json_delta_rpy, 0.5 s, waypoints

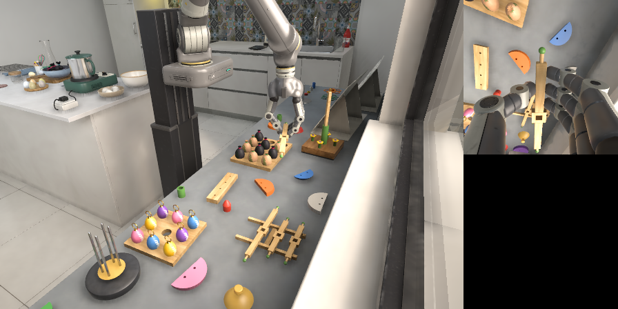R 529 -150 1045, 7 -2 -100, 96 29 6, 11, tips 0 -19 176, 30 15 178, 0 15 178, -30 16 178. Base. Camera 840 -1044 1451, -45 76 -48, 87 49 -3

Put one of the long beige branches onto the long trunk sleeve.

{"arm": {"position": {"x": 10.9, "y": 185.3, "z": 82.4}, "rotation": {"roll": 0.4, "pitch": -0.4, "yaw": 13.7}, "grip": 0.00, "thumb": {"thumb_x": 0.0, "thumb_y": 12.6, "thumb_z": -4.7}, "index": {"index_x": 0.0, "index_y": -5.0, "index_z": -2.0}, "middle": {"middle_x": 0.0, "middle_y": -8.4, "middle_z": -3.5}, "ring": {"ring_x": 0.0, "ring_y": -6.6, "ring_z": -2.2}}, "base": {"forward": -0.1, "left": 0.0, "turn_left": 0.0}}
